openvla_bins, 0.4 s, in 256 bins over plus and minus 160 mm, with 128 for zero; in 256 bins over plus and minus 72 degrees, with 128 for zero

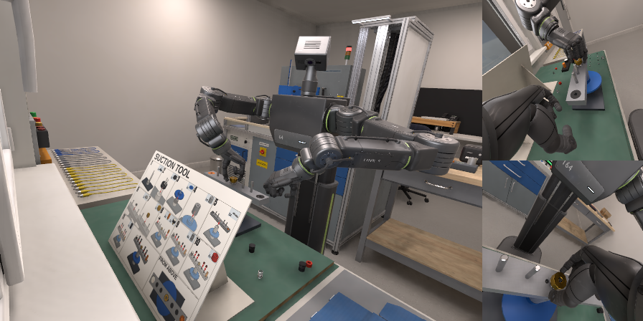R -27 62 878, -8 96 27, 94 -2 34, 21, tips 13 16 104, 12 63 106, 5 37 62, -9 34 55, -18 33 50. L 112 108 733, -2 86 51, 97 14 -20, 17, tips 14 -19 90, 14 -60 92, 5 -37 62, -8 -34 55, -18 -33 50. Base. Camera 1273, 8 -96 -27

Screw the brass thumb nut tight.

128 128 128 128 128 128 0 129 141 125 130 114 124 128 128 126 128 128 126 129 128 127 128 128 128 128 128 128 55 128 128 128 128 128 128 128 128 128 128 128 128 128 128 128 128 128 128
